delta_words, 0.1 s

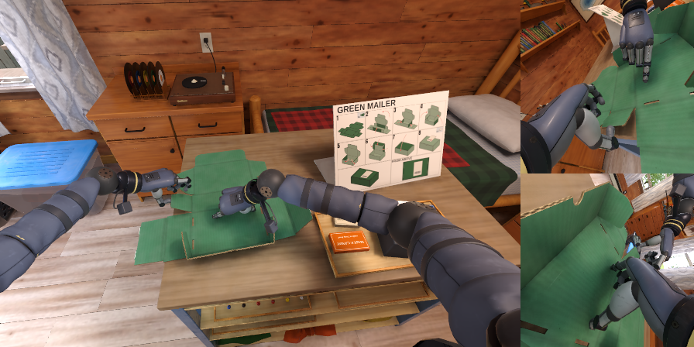R -84 621 431, -6 92 39, -98 2 -19, 76, tips 15 -14 121, 15 109 122, 6 44 74, -10 41 66, -21 39 59. L -261 591 474, 23 96 17, -80 29 -53, 30, tips 16 -16 107, 16 -78 108, 6 -44 74, -10 -40 66, -21 -39 59. Base. Head -12 46. Camera 633, 0 72 70, 100 0 0

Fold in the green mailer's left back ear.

R right 1 down 21 tipnear 1 tipright 1 close 15t505506501i506503499m499500500r500500500l501500500 L right 21 up 14 away 6 tipaway 4 tipright 8 close 2t502498500i501500500m500500500r500499499l500500499 B500500500
